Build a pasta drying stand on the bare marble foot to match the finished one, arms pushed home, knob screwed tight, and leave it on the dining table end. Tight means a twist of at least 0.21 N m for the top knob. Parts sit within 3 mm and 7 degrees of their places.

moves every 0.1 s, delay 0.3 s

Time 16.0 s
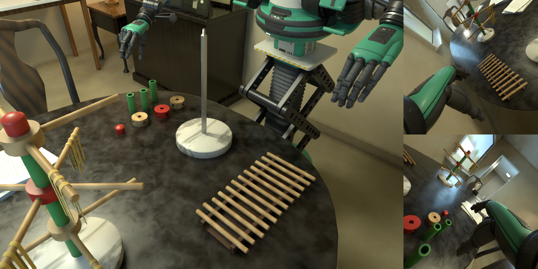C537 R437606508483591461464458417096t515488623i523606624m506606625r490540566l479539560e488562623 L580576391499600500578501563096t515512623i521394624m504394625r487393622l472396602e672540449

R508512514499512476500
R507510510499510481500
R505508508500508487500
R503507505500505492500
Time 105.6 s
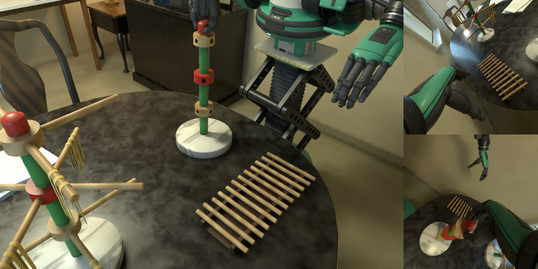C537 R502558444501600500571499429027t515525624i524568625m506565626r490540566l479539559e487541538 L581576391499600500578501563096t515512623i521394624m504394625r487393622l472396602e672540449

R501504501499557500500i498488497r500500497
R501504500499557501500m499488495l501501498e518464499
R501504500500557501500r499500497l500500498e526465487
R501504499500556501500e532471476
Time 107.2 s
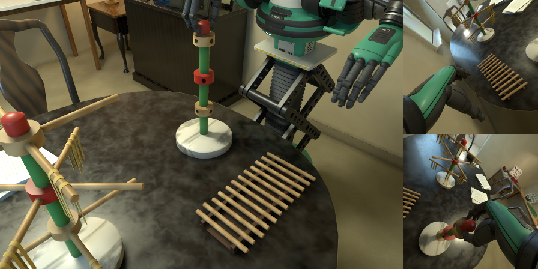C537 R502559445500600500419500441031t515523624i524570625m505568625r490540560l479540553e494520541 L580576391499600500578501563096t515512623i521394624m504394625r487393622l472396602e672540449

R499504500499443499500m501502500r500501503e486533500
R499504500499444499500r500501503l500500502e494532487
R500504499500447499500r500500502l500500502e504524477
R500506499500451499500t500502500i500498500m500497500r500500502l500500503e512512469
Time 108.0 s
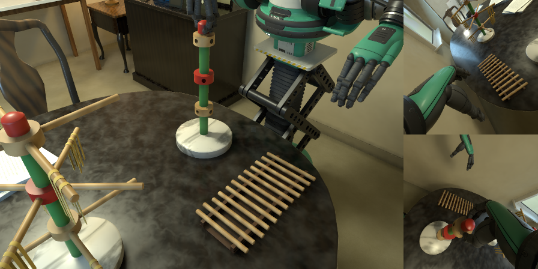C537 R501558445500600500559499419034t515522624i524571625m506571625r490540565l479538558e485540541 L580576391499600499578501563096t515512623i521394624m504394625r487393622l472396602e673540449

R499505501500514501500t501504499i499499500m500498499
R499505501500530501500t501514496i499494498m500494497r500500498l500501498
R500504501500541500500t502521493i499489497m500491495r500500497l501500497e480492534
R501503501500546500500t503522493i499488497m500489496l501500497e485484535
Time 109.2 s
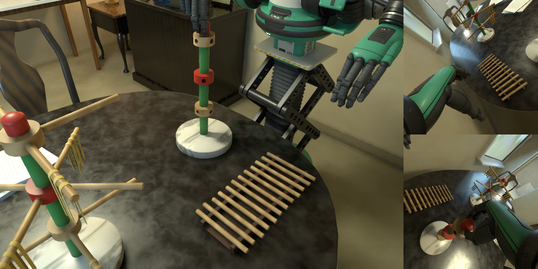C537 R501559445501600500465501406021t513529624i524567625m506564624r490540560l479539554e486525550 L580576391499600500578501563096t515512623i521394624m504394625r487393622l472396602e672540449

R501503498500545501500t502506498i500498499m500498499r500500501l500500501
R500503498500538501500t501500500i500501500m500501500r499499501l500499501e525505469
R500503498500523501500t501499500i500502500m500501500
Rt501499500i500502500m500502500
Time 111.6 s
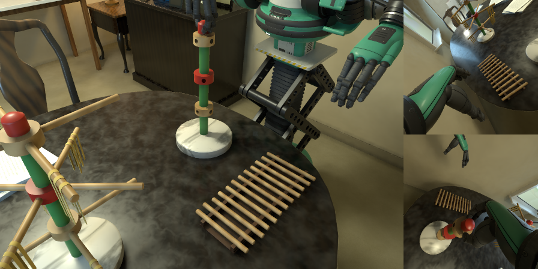C537 R501558445500600500552500415035t515521624i524571626m507572625r490540566l478539559e484541543 L580576391499600499578501563096t515512623i521394624m504394625r487393622l472396602e673540449

R499504501500504501500t500501500m500494500
R499504501500523501500t500501500i500498500m500499500
R499505501500536500500t501511497i499493498m499496497r500501499l501500499
R500504502500544500500t502521493i499488496m499491495r500500497l501500497
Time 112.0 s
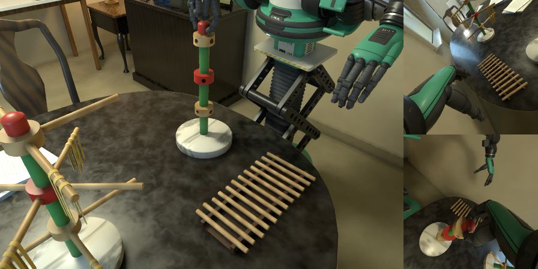C537 R502559444501600499584499445026t515525625i524567626m507566626r490540566l478539559e490541532 L581576391499600500578501563096t515512623i521394624m504394625r487393622l472396602e672541449

R500504501500549500500t503526491i498485495m499487494e487482532
R501504501499553500500r500500497l501500497e495473529
R501503501499556501500t504525492r500500497
R501504500499557501500r500500497l500500498
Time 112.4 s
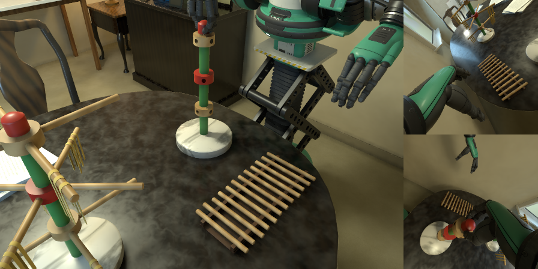C537 R502559445500600500552500414024t514527624i524566626m506565625r490540565l479539558e484541543 L580576391499600500578501563096t515512623i521394624m504394625r487393622l472396602e672541449

R501504500499557501500r500500497l500500498e521467490
R501504500500557500500e528469481
R501503499500555501500m500489496r500501497l500501498e532475474
R501503499500551501500
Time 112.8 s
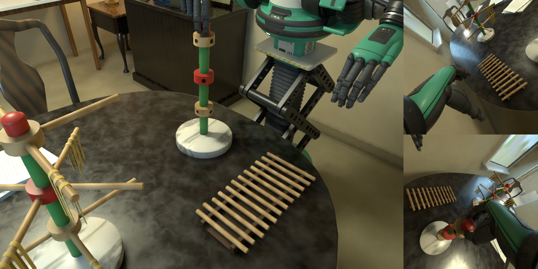C537 R502559445501600500475500403022t514528624i524566625m506564625r490540561l479539555e485529550 L580576391499600500578501563096t515512623i521394624m504394625r487393622l472396602e672540449

R500503499500547501500t502513497i499493498m500494498r500500499
R500504499500542501500t501500500i500501500m499500500r500499502l500499501
Rt501500500m500501500
R500504499501493501500t501499500i500502500m500502500r500500501
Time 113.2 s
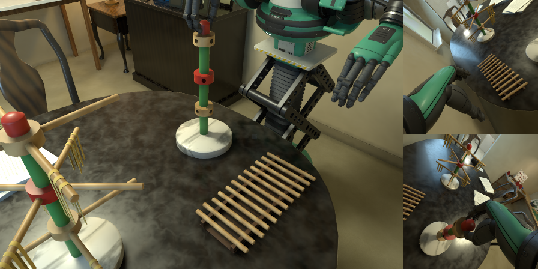C537 R502559445501600500414500449022t514527624i524565625m506564625r490540558l479540553e496519540 L581576391499600499578501563096t515512623i521394624m504394625r487393622l472396602e672540449

R500504500501469500500i500502500m500502500e476507519
R499505501501457499500t501499499i500503500m500502499e468511528
R499505501500451499500t501497499i500505500m500505499r500500502l501500502
R500505501500447500500t501497500m500504500l501499502
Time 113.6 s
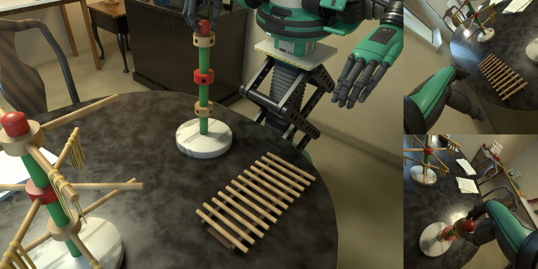C537 R502559445500600500403499477027t513524625i524567625m506566626r490539560l478539553e502518534 L581576391499600500578501563096t515512623i521394624m504394625r487393622l472396602e672540449

R500504501500444500500l501499503
R500505500500442499500t501500500r500500502l500500502e477530516
R499505500500442499500i499500500r500500502l500500502e484531507
R499505500499443499500t500501500r500500502l500500502e492528493
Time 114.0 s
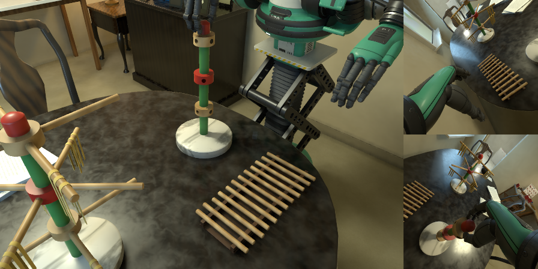C537 R502559445500600500439500421035t514522624i524572625m506571625r490540561l479539555e489525545 L580576391499600500578501563096t515512623i521394624m504394625r487393622l472396602e672540449

R499505499500446499500r500500502
R500504499500449499500r500500502l500500501
R501505500500453499500t500505500i500495500m500495500r500501502l500501501e515510469
R501505500500457499500l500501501e522501466
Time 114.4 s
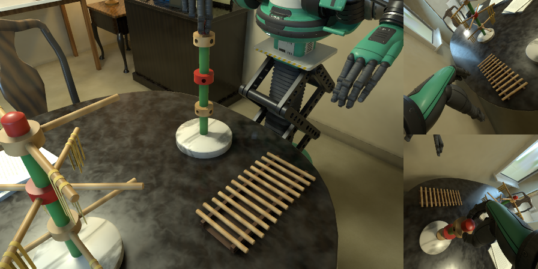C537 R502559445500600500517500401035t515522624i524572625m506572625r490540563l479538558e482537548 L580576391499600500578501563096t515512623i521394624m504394625r487393622l472396602e672540449

R501505500500469499500i500495500m500495500e520498474
R501505500500485500500t500504500i500500499m501500500
R500505501500504500500t500505499i500497499m500498499
R499503501500523500500t501515496i499493498m500494497r500500497l500500498
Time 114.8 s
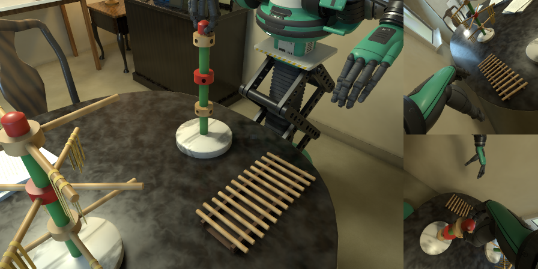C537 R501558445501600500576499435029t515525624i524569626m506568625r490540566l479539559e488541536 L580576391499600500578501563096t515512623i521394624m504394625r487393622l472396602e673540449

R499505501500536500500t502523492i499488497m499489495
R500504501500544501500t503524492i498487497m499488496r500500497l501500497
R501504501500549501500r500500497e487483533
R501504500499552500500m500488496l501501498e496472526
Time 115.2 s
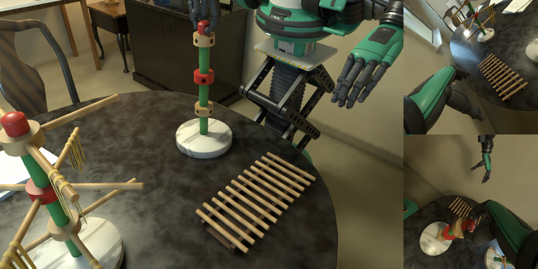C537 R502558445501600500575499434025t515527624i524568625m506567625r490540565l479539559e488541536 L580576391499600500578501563096t515512623i521394624m504394625r487393622l472396602e672540449

R501504500499555500500r500500497l500501498
R501504500499557500500t503524492l500500498
R500504500500558500500m500489496r499500497l500500498e521467492
R500504499500557500500e529469479
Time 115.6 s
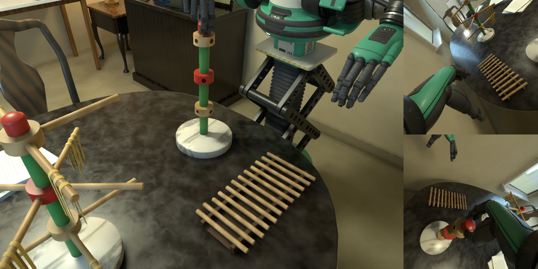C537 R502559445500600500516500401024t515528624i524567625m506566625r491540561l479540556e482535549 L580576391499600500578501563096t515512623i521394624m504394625r487393622l472396602e673540449

R500504499500555501500r500501498l500501498e533475472
R500504499500552501500e534484468
R500504499500547500500t501513496i499494498m500495498e533491466
R500504499500542500500t501500500i500501500m500499500r500499501l500499501e530499467
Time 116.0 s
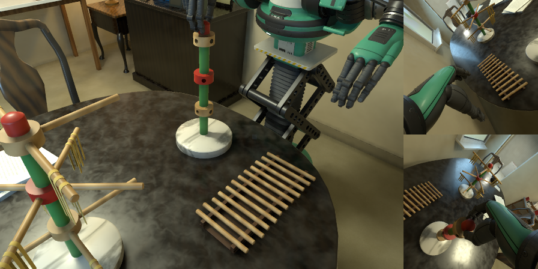C537 R502559445501600500447500415024t515527624i524567625m506565625r490540559l479540553e490522547 L580576391499600500578501563096t515512623i521394624m504394625r487393622l472396602e672540449

Rt501499500m500501500e516504480
R500505500501493500500i500502500m500502500
R500505501501469500500t501500500i500503500m500502500
R499504502501457500500t501499500i500503500m500503500
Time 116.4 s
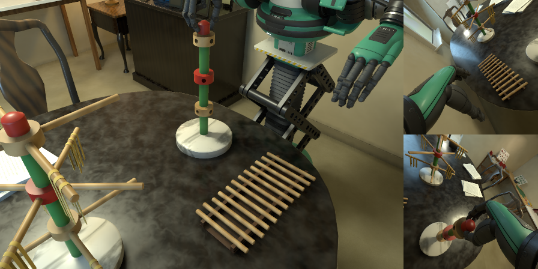C537 R502559445500600499402500478025t513525624i523566625m506566625r490541558l478541552e503517534 L581576391499600499578501563096t515512623i521394624m504394625r487393622l472396602e673540449

R499505502501451499500t500497500i500503500m500503500
R500505500500447499500t500497499
R500505500500444499500r500500501l500500501
R500505500500443499500t500499500i500501500m500501500r500500503l500500502
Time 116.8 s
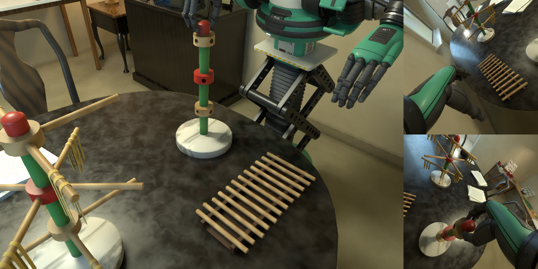C537 R502559445499600500414499449031t515523625i524569625m506568625r490540558l478540553e496520540 L581576391499600500578501563096t515512623i521394624m504394625r487393622l472396602e672540449

R499505500500443499500t500501500m500501500r500500504
R499505500500443499500m500501500r500499503l500500502e492529492
R500505500500445499500t500501500r500500502e500525482
R501505499500448498500r500500502l500500502e509517472
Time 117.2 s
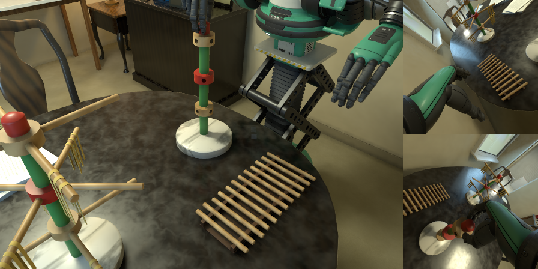C537 R502559445500600500476500403035t515521624i524571625m506571625r490540560l478540554e484530549 L580576391499600500578501563096t515512623i521394624m504394625r487393622l472396602e672540449

R500506499500453498500t500498500i500502500m500502500e515510470
R501503499500458499500r500500502l501500502e522502468
R501506501500469499500m500502500r500501502l501499503
R501505500500485500500
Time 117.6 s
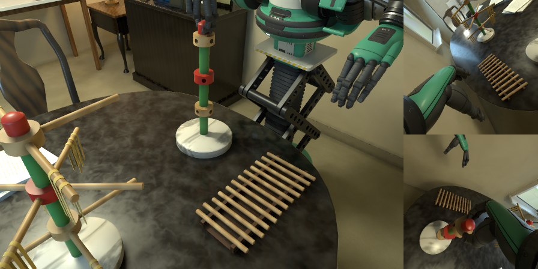C537 R501559445500600500552500415035t515522624i524572625m506572625r490540563l478540556e484541543 L580576391499600500578501563096t515512623i521394624m504394625r487393622l472396602e672541449

R500505500500496500500
hold
hold
Rt500505500i500496500m500495500
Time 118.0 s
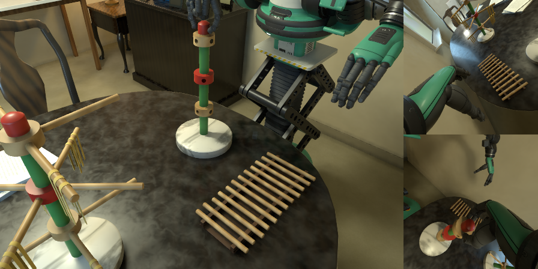C537 R502558444501600499583498445039t515520624i524574625m506574625r491540566l479539559e490541532 L581576391499600500578501563096t515512623i521394624m504394625r487393622l472396602e672540449

hold
Ri500496500m500495500
Rt500503500i500496500m500495500
Ri500496500m500495500
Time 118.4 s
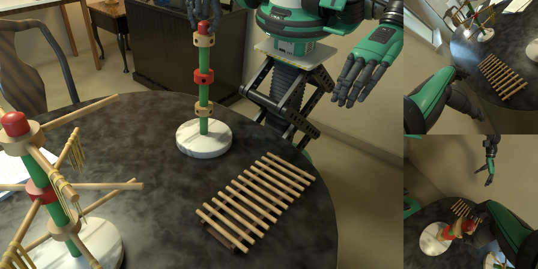C537 R502558445501600499584498445037t515521624i524573625m506573625r491540566l479539560e491541532 L580576391499600500578501563096t515512623i521394624m504394625r487393622l472396602e672540449

Rt500503500i500501500m500498500
Rt500504500i500498500m500498499
Rt501513497i499493498m500494497r500500498l500501498
R500505501500508500500t502522493i499488497m499489495r500500497l501500497
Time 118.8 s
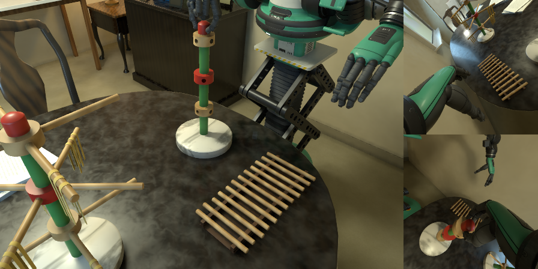C537 R502558444501600499584498445028t515525624i524568625m506567626r491540566l479539560e491541532 L581576391499600500578501563096t515512623i521394624m504394625r487393622l472396602e672540449

R500505501500523500500t502523492i498488496m499488495l501500497
R500504501500536501500t503524492i498488497m499487496r499500497l501500497e479496532
R500504501500543500500r499500497e482489536
R500504501500548500500r500500497l500500498e489480532
R501504501500553500500i498487496r500500497l500500498
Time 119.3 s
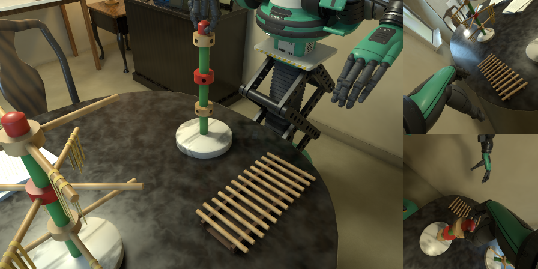C537 R502558445501600499575499434024t515527624i524567625m506566624r491540563l479539557e487542536 L580576391499600500578501563096t515512623i521394624m504394625r487393622l472396602e672540449

R501505500500556500500
R501505500499557500500r500501497l500501498
R501504500500557501500e522465492
R501504499500557501500e529468480
